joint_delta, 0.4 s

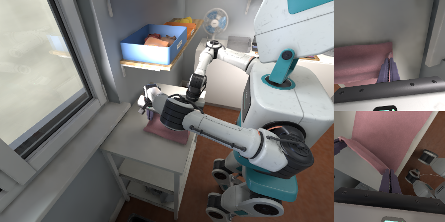R joints 96 30 -98 119 -97 74 163, 391 -41 894, 15 15 -98, -94 -29 -19, 3. L joints 103 1 -122 63 -65 50 144, 598 -46 874, 22 -25 -94, 97 3 22, 5. Torso joints 333. Base. Camera 254 578 1545, 27 -70 -66, -94 -34 -2

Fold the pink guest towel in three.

R507426507459512501457498 L517560495555491491472499 T499 B500500500
